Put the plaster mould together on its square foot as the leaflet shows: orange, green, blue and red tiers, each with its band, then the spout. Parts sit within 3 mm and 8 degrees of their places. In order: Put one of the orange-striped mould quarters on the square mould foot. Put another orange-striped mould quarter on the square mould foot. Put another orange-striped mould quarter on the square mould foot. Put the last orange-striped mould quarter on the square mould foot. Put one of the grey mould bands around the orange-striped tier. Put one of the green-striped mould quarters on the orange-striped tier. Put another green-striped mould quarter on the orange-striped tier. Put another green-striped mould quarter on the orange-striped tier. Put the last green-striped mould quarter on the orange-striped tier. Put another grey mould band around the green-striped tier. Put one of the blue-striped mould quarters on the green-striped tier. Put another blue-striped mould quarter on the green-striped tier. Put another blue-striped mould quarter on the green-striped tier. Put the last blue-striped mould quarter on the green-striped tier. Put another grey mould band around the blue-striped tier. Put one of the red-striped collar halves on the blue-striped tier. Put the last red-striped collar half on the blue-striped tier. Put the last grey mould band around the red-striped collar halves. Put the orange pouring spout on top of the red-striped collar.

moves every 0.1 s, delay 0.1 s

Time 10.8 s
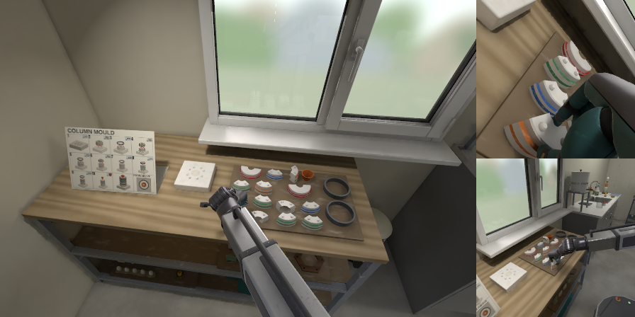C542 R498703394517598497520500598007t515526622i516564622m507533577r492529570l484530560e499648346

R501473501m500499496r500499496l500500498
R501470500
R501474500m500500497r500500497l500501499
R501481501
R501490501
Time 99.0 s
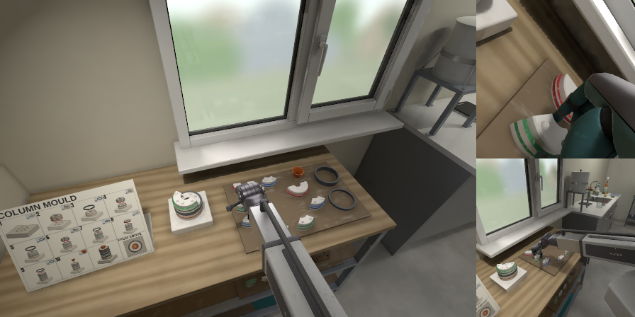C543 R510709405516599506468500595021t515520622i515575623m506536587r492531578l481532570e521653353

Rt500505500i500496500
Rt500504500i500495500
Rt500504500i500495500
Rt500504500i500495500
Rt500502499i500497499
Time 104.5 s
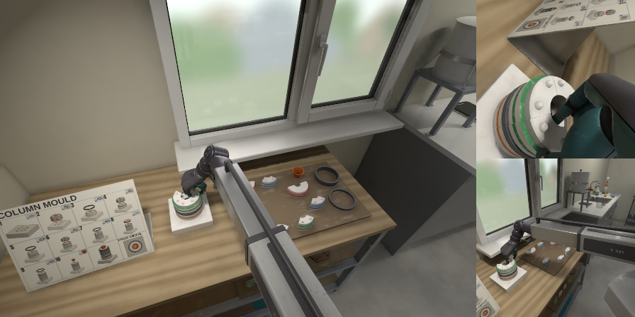C543 R460689402503598520402507480018t515521622i515574623m507532574r492528567l483531559e495635377

Rm500502507r499501506l500500505
Rm500501504l500501508
Rm500501503r500501503
Rr500501503l500501506
Rm500501503r500501503l500501502
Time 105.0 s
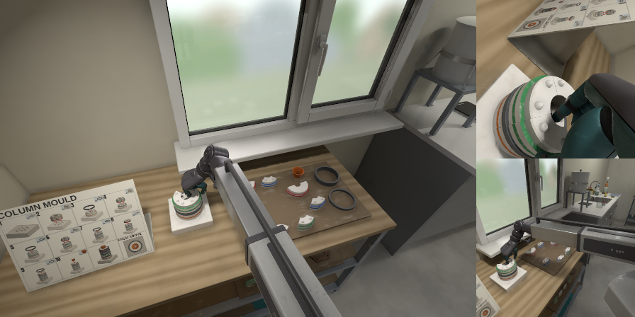C543 R460689402503598520402507480021t515519622i515575623m507534583r492531576l482531569e495635377

Rm500501503l500501502
Rm500501503l500501502
Rm499501502
hold
Rm500501501
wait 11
R501485500
R503473500499503500500
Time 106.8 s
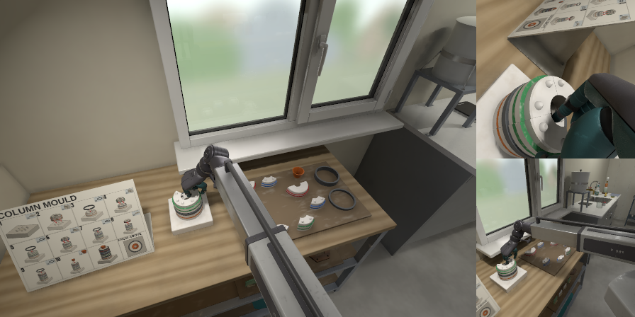C543 R460689402503598520402507480022t515519622i515575623m506536587r492531578l482532570e495635377

R508478499498515500500
R513488499498527500500
R517493498498532500500
R520495498498533500500
R522496498498533501500
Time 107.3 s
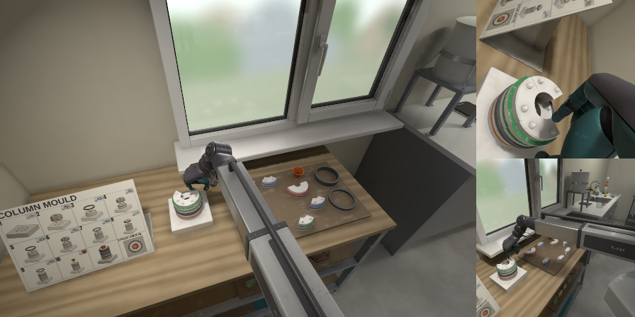C543 R465679401509599514401507515022t515519622i515575623m506536587r492531578l482532570e498627370

R524497498498533501500
R526498497498533501500
R528500497499534501500
R531501496499534501500
R532502496499533501500
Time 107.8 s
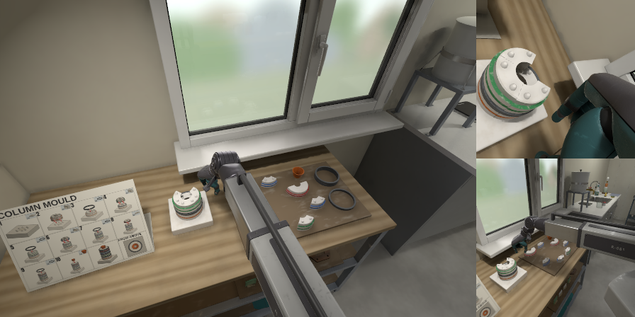C543 R478678399512599502430507571022t515519622i515575623m506536587r492531578l482532570e504626357

R533503496499533501500
R535504495499533502500
R536505495500533502500
R537505495500533501500
R538506495500534501500
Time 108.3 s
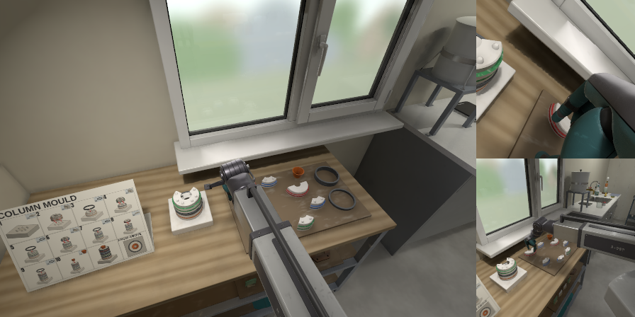C543 R496680396506600494485507599022t515519622i515575623m506536587r492531578l482532570e511627348

R538507495500534502500
R539508494500533502500
R539508494501533501500
R539508494501534501500
R538509494501534501500
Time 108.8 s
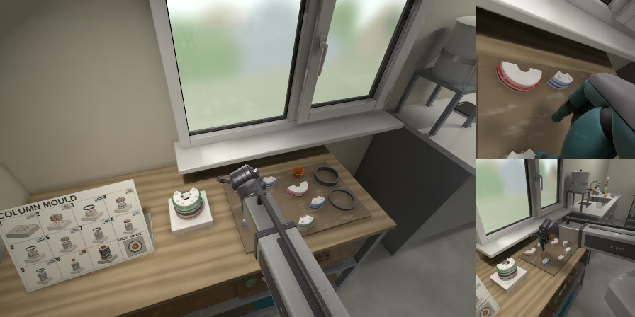C543 R516684393496600494547507588022t515519622i515575623m506536587r492531578l482532570e517630345

R538510494501533501500
R538510494501533500500
R537510494502533500500
R536510494502534500500
R535510493502534500500
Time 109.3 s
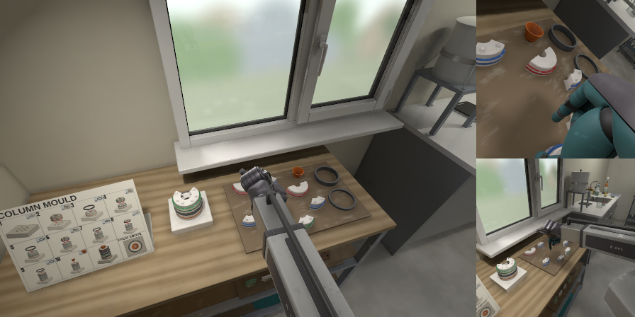C543 R536689389491600502590507543022t515519622i515575623m506536587r492531578l482532570e524635349

R534510494502534500500
R532510495501533500500
R531510495501533499500
R529509495502533498500
R527509495502533499500
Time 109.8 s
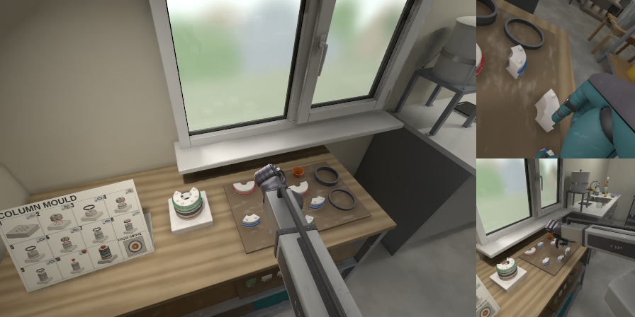C543 R556695386496599512597507475022t515519622i515575623m506536587r492531578l482532570e535640360

R525509496502534499500
R524509497501533498500
R522508497501533498500
R518507497501532498500
R514506498501529498500
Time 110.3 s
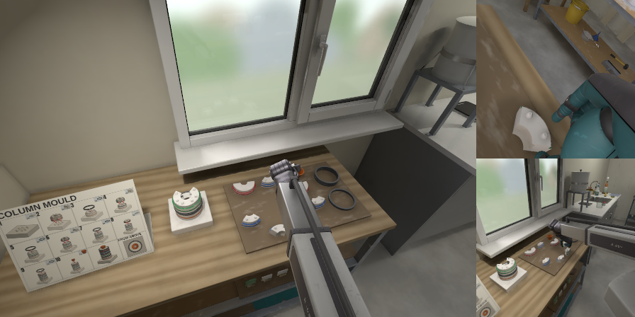C543 R568699384506599515567507426022t515519622i515575623m506536587r492531578l482532570e545644369

R511505499500524499500
R506503500500513499500
R503501500
hold
hold
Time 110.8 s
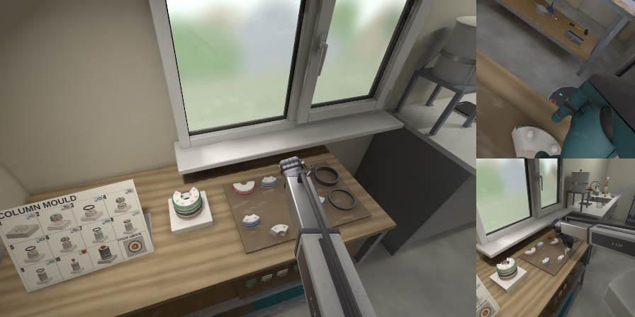C543 R572701383514598513538507408022t515519622i515575623m506536587r492531578l482532570e552647376

hold
R502508501500500501500
R502517502
R502517501
R501513500
R501507500
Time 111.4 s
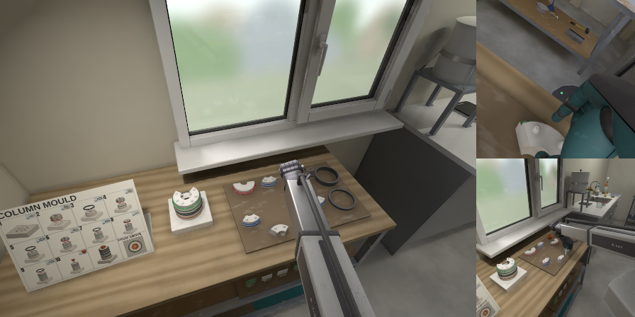C543 R573707383513598513538507408022t515519622i515575623m506536587r492531578l482532570e553651376

hold
R501500500
Rt500504500i500489499
Rt500505500i500488499
Rt500505500
Rt500504500i500501500
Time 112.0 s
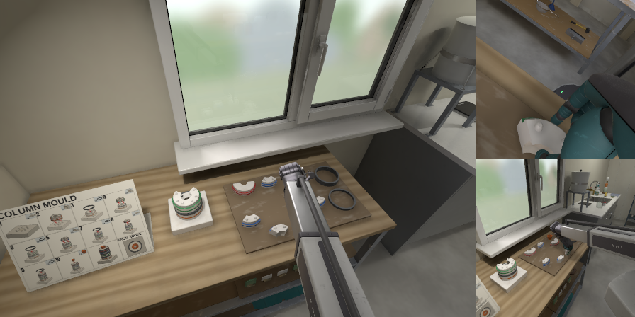C543 R573709383513598513538507408014t515523622i515566623m506536587r492531578l482532570e553653376

Rt500501500i500501500
Rt501505498i501495499m500499498r500500498l501500499
Rt501510497i501489498m500498496r500499496l501499496
Rt501511497i501488498m500498496l502499496
Rm500498496r500499496l502499496
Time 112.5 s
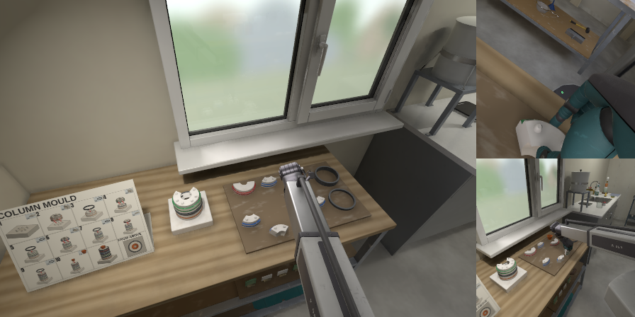C543 R573709383513598513538507408011t515525621i515565622m506536585r492531577l482532569e553653376

Rt501511498i502489498m500498496r500499496l502500496
R501498501t501511497m500498496r500499496l501499496
R501497501t501512497m500499496r500499496l501499496
R501490500t501514496i501489497m500499496r500499496l500499496
R501480499m500499496r500499496
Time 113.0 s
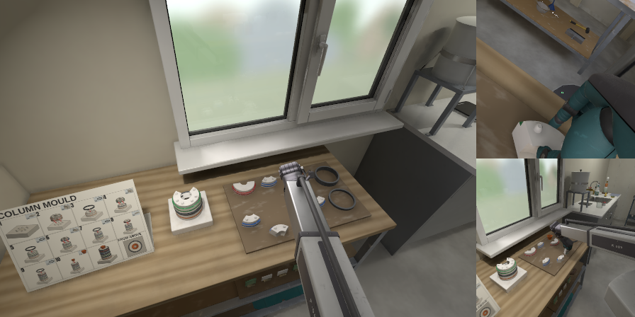C543 R573708384513598513538507408007t515526622i516562622m507533579r492529571l484530562e553652377

R501474499t501514497m500499496r500499496l500500498
R501475500t501513497i502488497m500499496r500499496l500501498
R501483500
R501492500m500500497r500500497
hold
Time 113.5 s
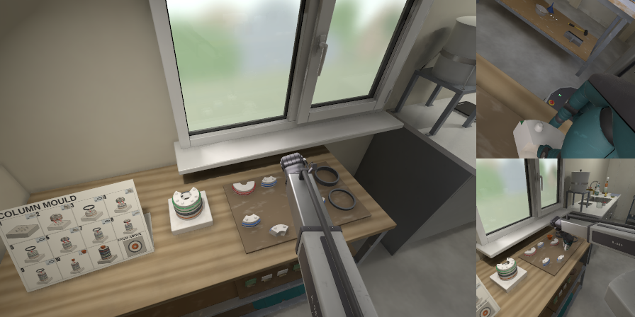C543 R573696383513598513538507408005t515527622i516563622m507531573r492528566l483531557e553642376

hold
Rm500501498r500501498l501500500
hold
R497498501499494500500
R489494503499484500500
R481491505499475499500
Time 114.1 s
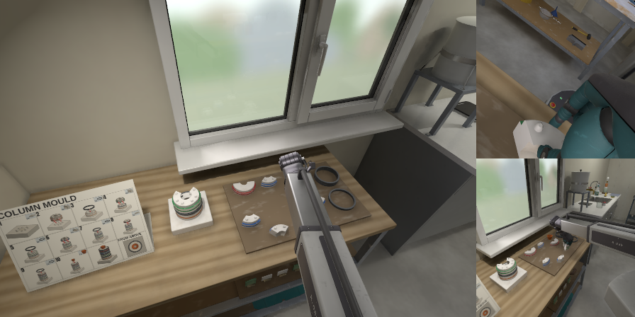C543 R571696384512598513544506411006t515527622i516563622m507533570r492528565l483531557e551642376

R473489505499470499500
R467487507499469499500
R463485508499469499500
R459484509499469499500
R455484510499468498500
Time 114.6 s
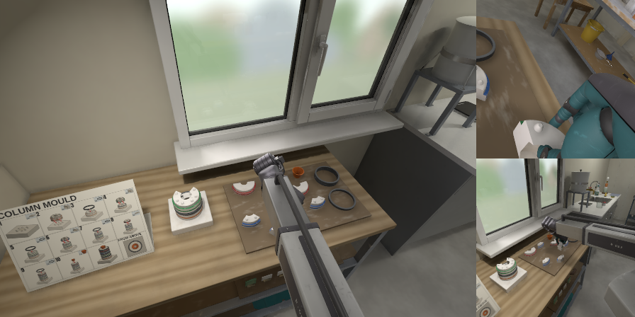C543 R551688388505599516589503455006t515527622i516563622m507533570r492528565l483531557e527636365

R452484511499468498500
R449483512500468499500
R448483512500469499500
R447484512500469499500
R445484512501469499500
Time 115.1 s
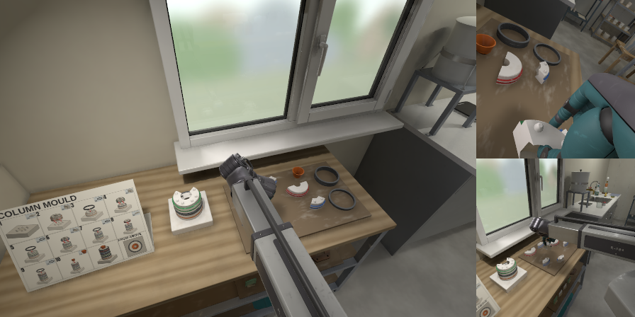C543 R524679394500599516600499508006t515527622i516563622m507533570r492528565l483531557e509630357

R445485512501469499500
R445486513501468499500
R445487513501468500500
R446489513501468500500t502512497r499500498
R448491513502469500500
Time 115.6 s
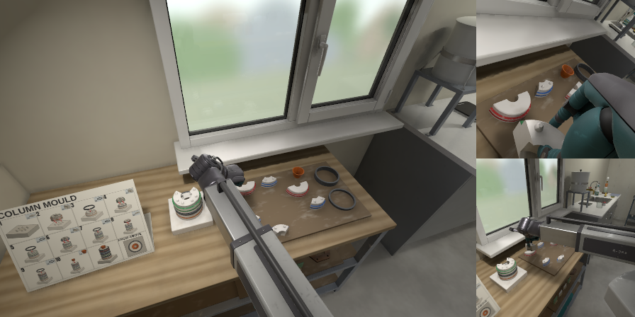C543 R493672401494599515577495564006t515527622i516563622m507533570r492528565l483531557e491624351

R450493512502469501500
R451496512501468501500
R455498512502468501500
R459501511502468501500
R463504510502468501500
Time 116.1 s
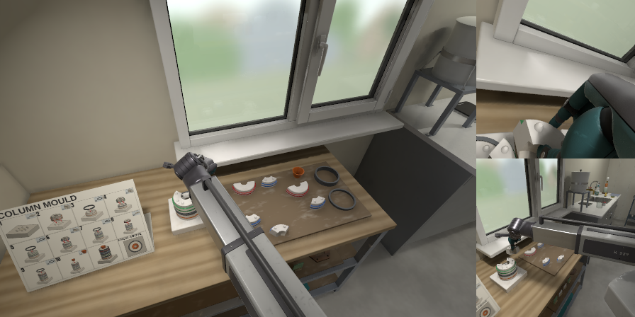C543 R465669407488599512526492596006t515527622i516563622m507533570r492528564l483531556e482622351

R467508509502468502500
R473510508501470502500
R481511507501474502500
R489508505501482502500
R497504502
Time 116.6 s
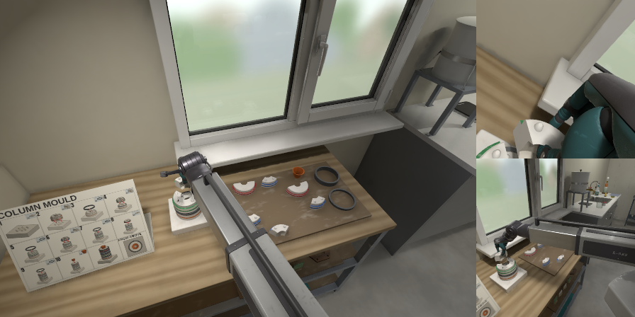C543 R449674410483598507472489595006t516527622i516563622m507533570r492528564l483531556e481627359

hold
R502500501500500502500
hold
hold
R501510500500498501500
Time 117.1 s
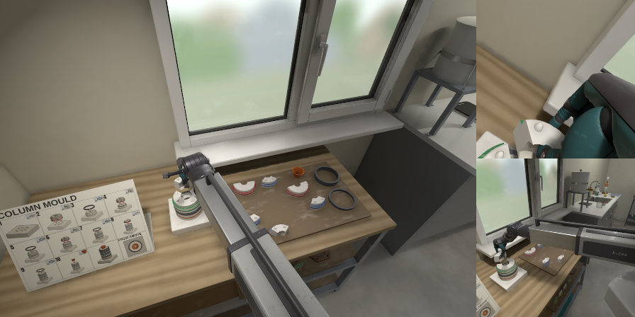C543 R448675410481598507469488594006t516527622i516563622m507533570r492528564l483531556e483628360

R500520500500497501500
R501524499
R502523498500499500500
R502517498
R502510499
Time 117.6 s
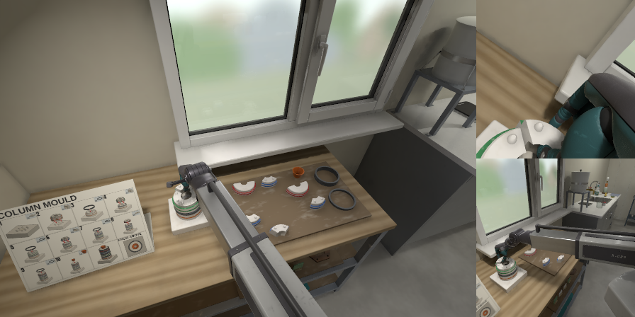C543 R448686410480598506466487593006t516527622i516563622m507533570r492528564l483531556e484638360

R501507500
R501506500t501509497i501491498
Rt500503499i500497499r500500499l500500501
Rt500499500i500501500r500500499l499500500
Rr499500500l501500500
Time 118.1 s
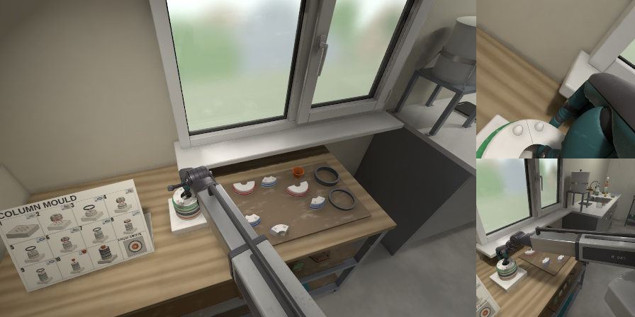C543 R448689409480598506466487593007t515526622i516564622m507533570r492528564l483531556e484641360

Rt500499500i500501500r499500500l501500500
Rt500499500r500501500
Rt500497500i500503500r501500500
Rt500493500i500508501m500500504r500500503l500500502
Rt500493500i500510501m500501505r500501507l500500508
Rm500502511r499501505l500500507
Ri499504500m500501507r500501503l500501509
